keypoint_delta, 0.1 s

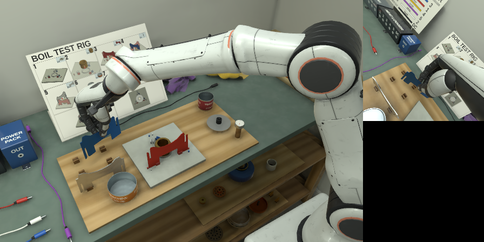R -248 649 654, -1 100 0, -83 -1 56, 0, tips 21 57 176, 33 76 177, 9 74 178, -14 58 83, -31 58 75. Base. Camera 1629, 0 68 73, 100 0 0

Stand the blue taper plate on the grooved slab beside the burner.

R522490504503500500492500499t501513495i499495498m499492496r500501497l500501498 B500500500
